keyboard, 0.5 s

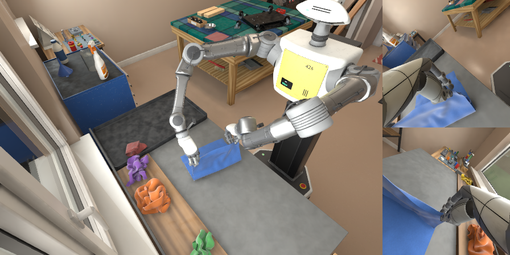R -50 934 672, 2 100 -4, 47 -5 -88, 2, tips 18 45 135, 26 61 137, 6 66 135, -11 55 132. L 169 929 790, 2 100 -4, 46 -4 -89, 0, tips 16 -38 134, 27 -52 135, 6 -52 136, -12 -52 131. Base. Camera 1061, -5 72 70, 100 7 0

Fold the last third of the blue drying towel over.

R> a9 f18 w18 k2 l1 x2 L> a9 f17 w18 k2 l2
